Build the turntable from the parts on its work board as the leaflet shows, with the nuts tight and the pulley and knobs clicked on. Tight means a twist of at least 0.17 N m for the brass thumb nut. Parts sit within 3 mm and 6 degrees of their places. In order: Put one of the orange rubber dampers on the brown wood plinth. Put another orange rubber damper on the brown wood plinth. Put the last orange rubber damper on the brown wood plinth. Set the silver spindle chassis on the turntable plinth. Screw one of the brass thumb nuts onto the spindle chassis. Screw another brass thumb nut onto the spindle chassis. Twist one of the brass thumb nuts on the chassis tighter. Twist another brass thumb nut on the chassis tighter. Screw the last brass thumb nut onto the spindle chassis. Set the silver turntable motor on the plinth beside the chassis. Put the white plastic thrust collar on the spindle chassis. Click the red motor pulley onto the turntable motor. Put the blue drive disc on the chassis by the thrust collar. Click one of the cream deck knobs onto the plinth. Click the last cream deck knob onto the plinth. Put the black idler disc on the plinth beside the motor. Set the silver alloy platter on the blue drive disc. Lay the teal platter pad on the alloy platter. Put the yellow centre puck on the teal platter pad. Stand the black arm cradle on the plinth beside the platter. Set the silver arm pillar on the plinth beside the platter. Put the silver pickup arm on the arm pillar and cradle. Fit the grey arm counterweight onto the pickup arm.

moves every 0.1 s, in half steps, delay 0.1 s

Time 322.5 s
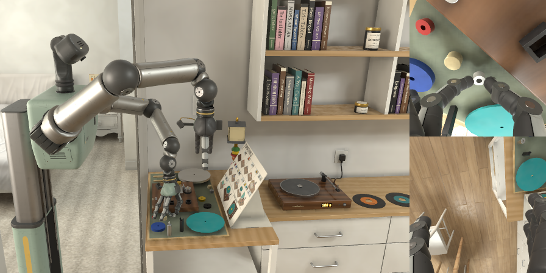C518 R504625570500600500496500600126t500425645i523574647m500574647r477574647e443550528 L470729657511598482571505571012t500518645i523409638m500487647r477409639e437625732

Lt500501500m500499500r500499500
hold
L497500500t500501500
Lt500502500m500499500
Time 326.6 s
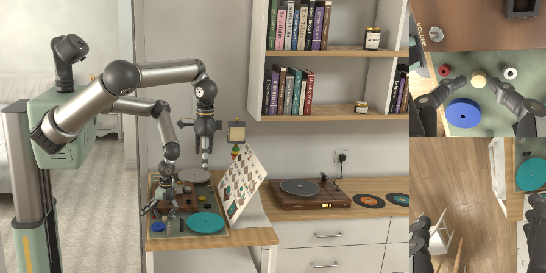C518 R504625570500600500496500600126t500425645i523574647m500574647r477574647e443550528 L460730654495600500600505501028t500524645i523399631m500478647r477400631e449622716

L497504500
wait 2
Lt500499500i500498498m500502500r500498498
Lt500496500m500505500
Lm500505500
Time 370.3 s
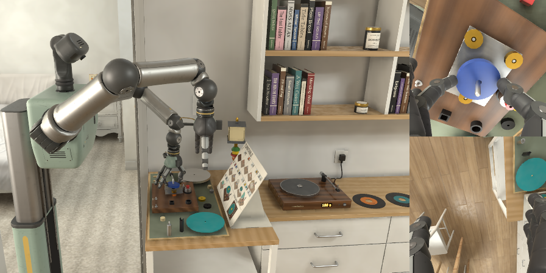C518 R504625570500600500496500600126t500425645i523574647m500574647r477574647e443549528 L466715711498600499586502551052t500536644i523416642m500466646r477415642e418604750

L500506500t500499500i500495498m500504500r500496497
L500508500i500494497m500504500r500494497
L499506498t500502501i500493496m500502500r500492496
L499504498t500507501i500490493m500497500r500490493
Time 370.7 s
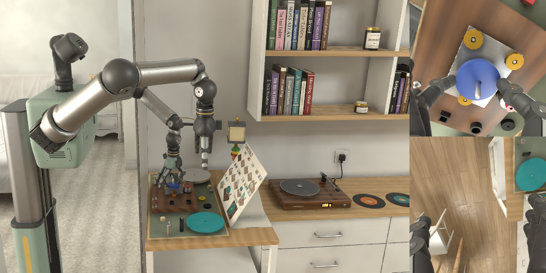C518 R504625570500600500496500600126t500425645i523574647m500574647r477574647e443549528 L466716711499600499586502551053t500535644i523412640m500464646r477413640e418604750

Lt500509501i500488491m500494500r500489491
Lt500510501i500490492m500493500r500490492
Lt500508500
Lt500504500
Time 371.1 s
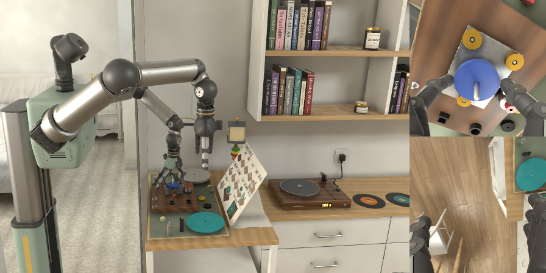C518 R504625570500600500496500600126t500425645i523574647m500574647r477574647e443549528 L466717711498600499586502551065t500542645i523400632m500459646r477401632e418605750

Lt500501500m500499500
hold
hold
hold
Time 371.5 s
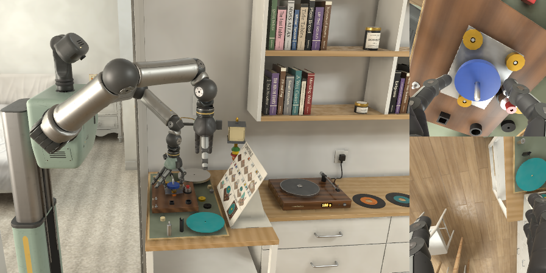C518 R504625570500600500497500600126t500425645i523574647m500574647r477574647e443549528 L466717711498600499586502551071t500545645i523398630m500457646r477397629e418605750

L502476499
L505452503t500498500m500502500
L518432513500498500500t500495500m500505500
Re504500505 L536424525500492500500t500492500m500509500e503468498
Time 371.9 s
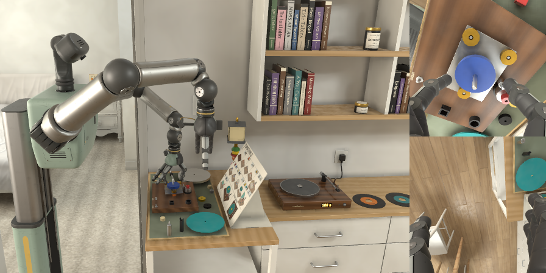C518 R504625570500600500496500600126t500425645i523574647m500574647r477574647e443549528 L467710712498600499586502551069t500545645i523398629m500457646r477397629e417603751

L564440538500482500500t500489500m500511500e523472487
L583468546498472501500t500488500m500512500e544484472
L594488550500468503500t500488500m500512500
L598498552498466501500t500489500m500510500
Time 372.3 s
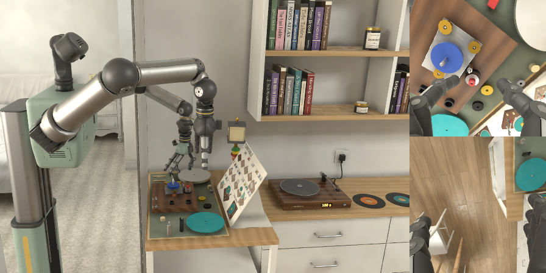C518 R504625570500600500497500600126t500425645i523574647m500574647r477574647e443549528 L482700721498600497577503564046t500534645i523398629m500469647r477397629e420598749

L598502552500466500500t500496499i500501501m500505499r500501501
L595504555500468500500t500499500i500499500m500501500r500500499
L582522547500470500500t500497500m500502500
L568546540500472500500t500497500i500501500m500503500r500501500
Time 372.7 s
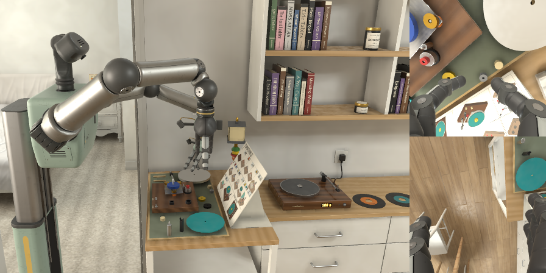C518 R504625570500600500497500600126t500425645i523574647m500574647r477574647e443549527 L503701733497600495559506581033t500527645i523397629m500476646r477398630e435600738

L548564525502480499500t500499500i500501500m500500501r500498498e563556416
L526570513t500499500i500499499m500501500
L508560507t500499500i500498498r500498498
L496544501r500497498
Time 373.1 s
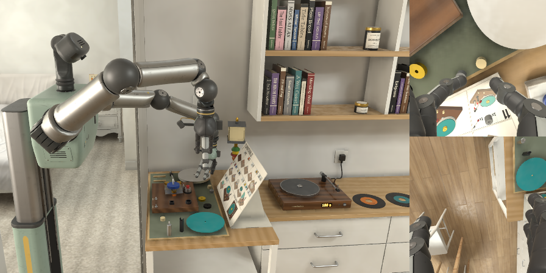C518 R504625570500600500496500600126t500425645i523574647m500574647r477574647e443549527 L513715738497600495549506587030t500525645i523401632m500477647r477401633e447611722

L494522499t500499500i500496496
Lt500499500i500496496r500496496
L496498498r500497497
L495498497
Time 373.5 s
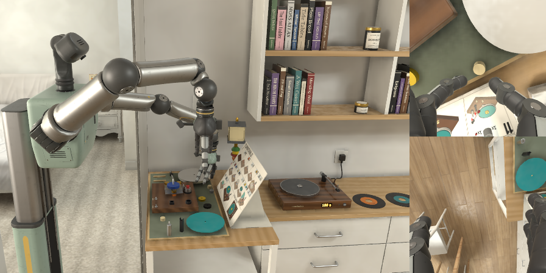C518 R504625570500600500496500600126t500425645i523574647m500574647r477574647e443549527 L513720738498600495549505587028t500524645i523402633m500478646r477399631e449616719

hold
L496498498i500496496
L496512498
L496530498
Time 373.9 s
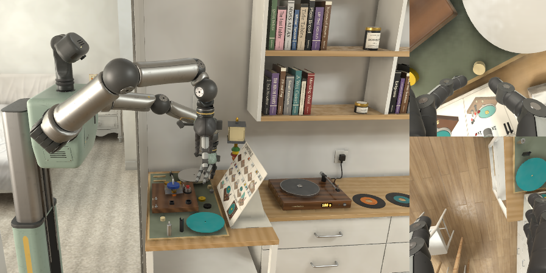C518 R504625570500600500496500600126t500425645i523574647m500574647r477574647e443549527 L513720738498600495549505587028t500524645i523402633m500478646r477398629e448616719

L496538498
L496536498i500496496
L495526497
L493516495i500494494
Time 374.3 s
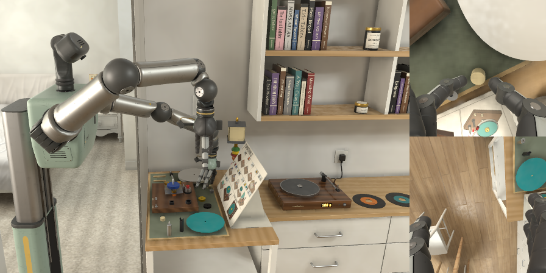C518 R504625570500600500496500600126t500425645i523574647m500574647r477574647e443549527 L513729738497600495549505587028t500524645i523402633m500478646r477398629e450624712

L492508496
L494504499
Li500496496
hold
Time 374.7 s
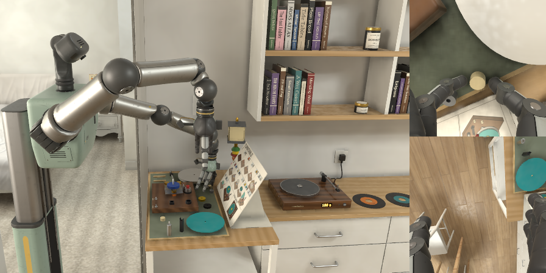C518 R504625570500600500496500600126t500425645i523574647m500574647r477574647e443549527 L513731738498600495549505587028t500524645i523401632m500478646r477398629e450627710

Lt500499500
Lt500495500m500504500
hold
Lt500495500i500496496m500504500
Lt500495500m500505500
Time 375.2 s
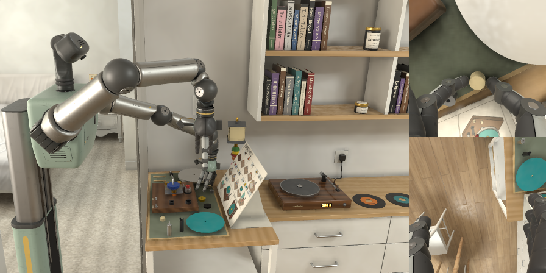C518 R504625570500600500496500600126t500425645i523574647m500574647r477574647e443549527 L513731738498600496549505587022t500521645i523402633m500481646r477398629e450627710

Lt500498499m500502499
Lt500496498i500498498m500507497r500503503
Lt500495498i500501501m500508497r500506505
L495496497i500503503
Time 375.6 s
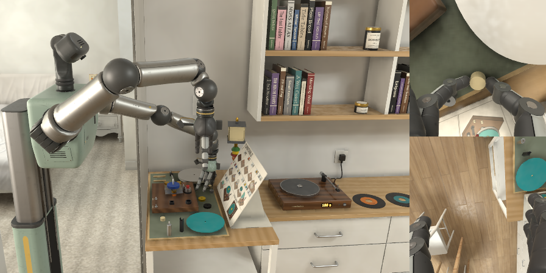C518 R504625570500600500496500600126t500425645i523574647m500574647r477574647e443549527 L513731738498600495549505587018t500519645i523403634m500483646r477398630e450627710

Li500504503r500506505
Li500504503r500506505
Li500503502r500507505
Li500503502
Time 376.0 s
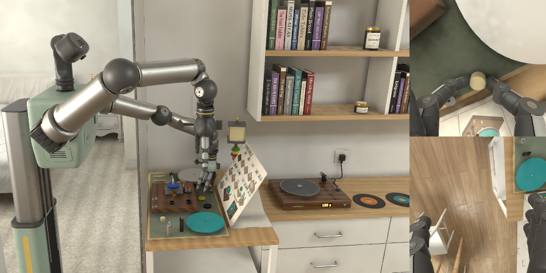C518 R504625570500600500496500600126t500425645i523574647m500574647r477574647e443549527 L513731738498600495549505587018t500519644i523407637m500483646r477406636e450627709

hold
Li500503502r500504502
L492496496i500503502r500505503
L489494496
Li500502501r500504502
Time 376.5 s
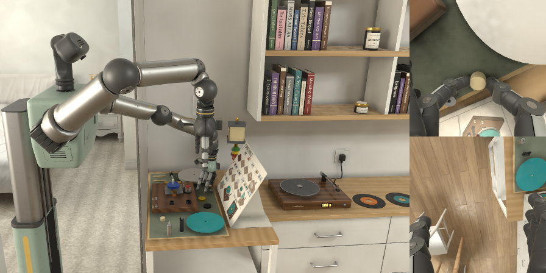C518 R504625570500600500496500600126t500425645i523574647m500574647r477574647e443549527 L513731738498600496549505587018t500519644i523411640m500483646r477414641e450627710

hold
hold
L495492497i500502501r500501501
L493474498
L490448497i500503501
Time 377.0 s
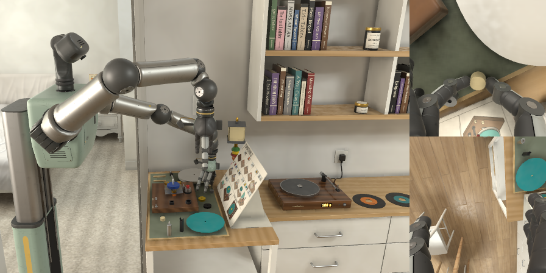C518 R504625570500600500496500600126t500425645i523574647m500574647r477574647e443549527 L512731738498600495549505587018t500519644i523413641m500483646r477417643e450626711

L488414494500498500500
L483394488500500500500i500503501r500500499
L466404473498504501500
L446424458498510501500
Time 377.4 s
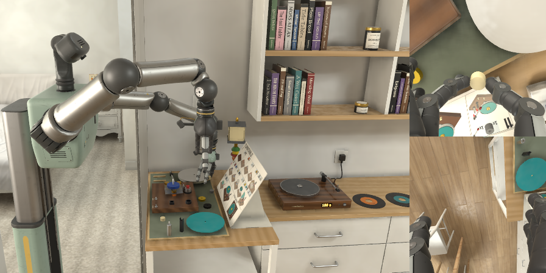C518 R504625570500600500496500600126t500425645i523574647m500574647r477574647e443549527 L511715737498600496549504587018t500519644i523417642m500483646r477418643e445611725

L431448445501518502500
L418468433501530502500
L409486424498536501500
L406494421498538501500
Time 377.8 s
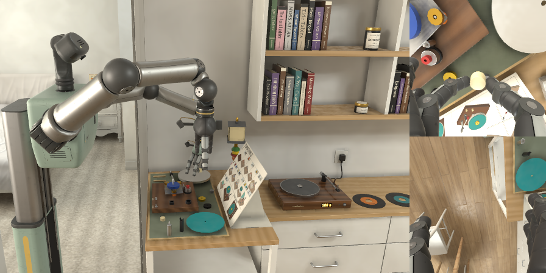C518 R504625570500600500497500600126t500425645i523574647m500574647r477574647e443549527 L498703726498600497561504579018t500519644i523418643m500483646r477417642e432602740

L402500422498538501500
L399498425498538501500
L399496428498538501500
L400498426498538501500
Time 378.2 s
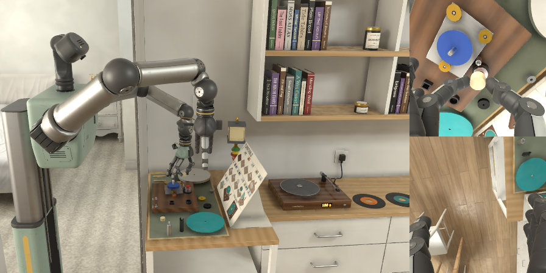C518 R504625570500600500496500600126t500425645i523574647m500574647r477574647e443549527 L477702710497600498580504559018t500519644i523418643m500483646r477417642e422601748

L400504423500536503500
L399510425500536503500e507504497
L410526436498528501500
L433546454498516501500
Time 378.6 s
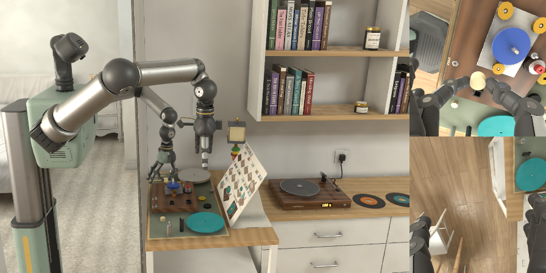C518 R504625570500600500496500600126t500425645i523574647m500574647r477574647e443549528 L455703694496600499594504535018t500519644i523418643m500483646r477417642e419602749

L456554471498508501500
L480548488
L492532499
L497512500500500500500
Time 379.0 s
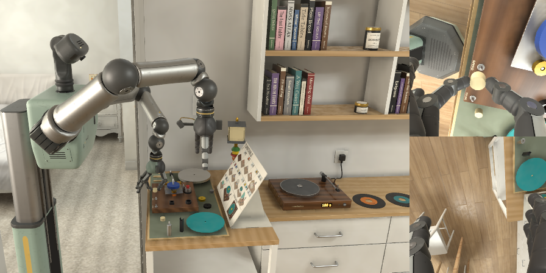C518 R504625570500600500496500600126t500425645i523574647m500574647r477574647e443549528 L446714688495600498596505527017t500519644i523418643m500483646r477417642e422608748

L499500498
hold
hold
hold
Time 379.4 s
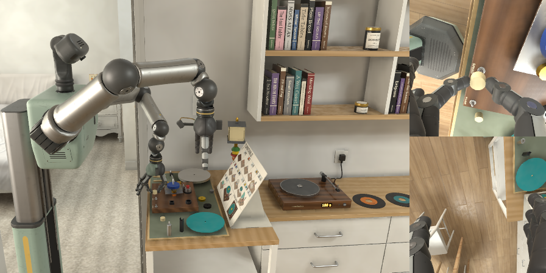C518 R504625570500600500496500600126t500425645i523574647m500574647r477574647e443549528 L445716688495600498596505527017t500519644i523418643m500483646r477417642e422609748

hold
L503500500
hold
hold
L500506497
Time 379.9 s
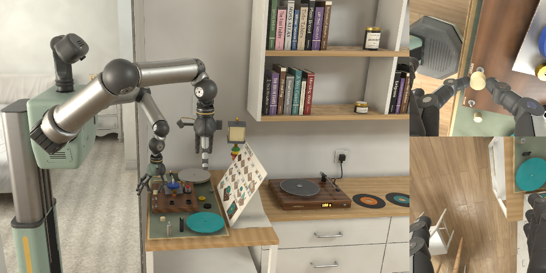C518 R504625570500600500496500600126t500425645i523574647m500574647r477574647e443549528 L446716688495600498596505527017t500519644i523418643m500483646r477417642e422609747

L500512497
L499514498
L498512501
L500510500
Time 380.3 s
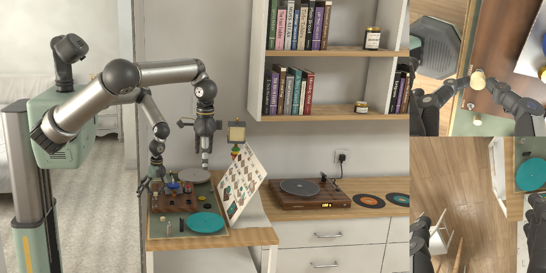C518 R504625570500600500496500600126t500425645i523574647m500574647r477574647e443549528 L446719688495600498596505527017t500519644i523418643m500483646r477417642e423610747

L500506500
hold
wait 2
L498498497
L499500496
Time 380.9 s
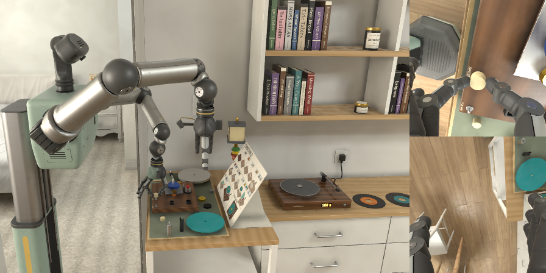C518 R504625570500600500496500600126t500425645i523574647m500574647r477574647e443549528 L447720688495600498596505527017t500519644i523418643m500483646r477417642e423611747

hold
L499500498
L499502498
hold
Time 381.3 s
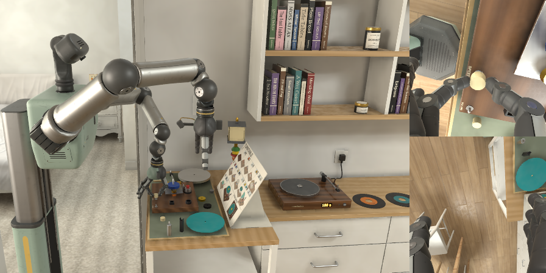C518 R504625570500600500496500600126t500425645i523574647m500574647r477574647e443549528 L447720688495600498596505527017t500519644i523418643m500483646r477417642e423611746

L497502500
L497502500
L499502498
L499502498
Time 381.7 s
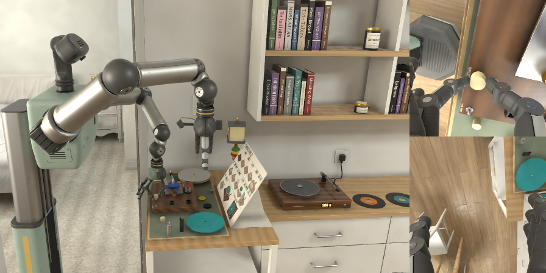C518 R504625570500600500496500600126t500425645i523574647m500574647r477574647e443549528 L447721688495600498596505527017t500519644i523418643m500483646r477417642e423612746

hold
L499500498
hold
hold
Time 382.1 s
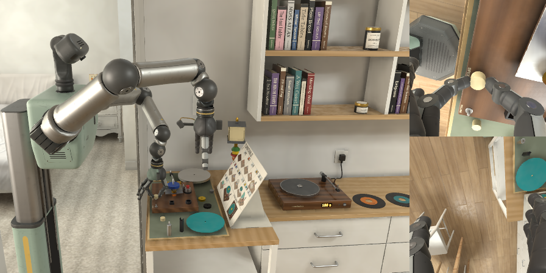C518 R504625570500600500496500600126t500425645i523574647m500574647r477574647e443549528 L447722688495600498596505527016t500518644i523418643m500484646r477417642e423612746

L497502500t500494498i500499500m500510497
L497506500t500488496m500518493r500499500
L499506498t500484493i500501501m500524489r500501501
L499506498i500503502r500503502
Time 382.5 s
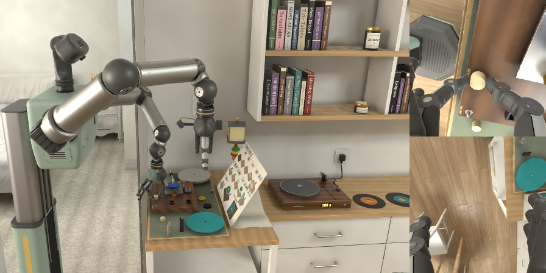C518 R504625570500600500496500600126t500425645i523574647m500574647r477574647e443549528 L447723688495600498596505527016t500518644i523417642m500484646r477417642e423612746

L499508498i500504502m500524489r500504502
L499508498t500485494r500504502
L499508498
L497508500i500502501r500502501
